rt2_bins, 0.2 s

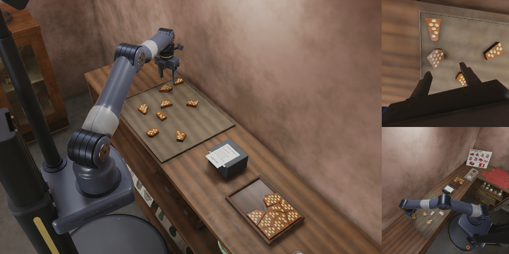R 559 434 103, -1 -1 -100, 49 -87 1, 66. Base. Camera -34 -854 1130, 35 63 -69, 87 -49 0

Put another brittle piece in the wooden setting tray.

0 128 145 116 130 127 125 101 128 128 128
